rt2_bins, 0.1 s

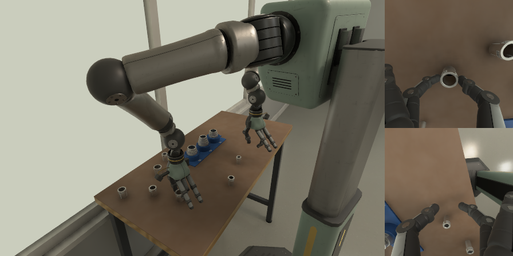R 284 -97 86, -2 0 -100, -100 0 2, 38, tips 0 -29 145, 23 103 129, 0 27 146, -23 103 129. L 296 353 42, -2 1 -100, 100 0 -2, 32, tips 0 26 145, 23 -103 129, 0 -23 147, -23 -101 131. Base. Camera -272 716 645, 71 -55 -44, -63 -77 -5

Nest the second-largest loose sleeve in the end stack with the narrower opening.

0 128 128 128 128 128 128 179 128 128 128 128 128 128 128 128 128 128 128 128 128 128 129 128 128 128 225 128 128 128 128 128 128 128 130 128 128 131 130 128 128 128
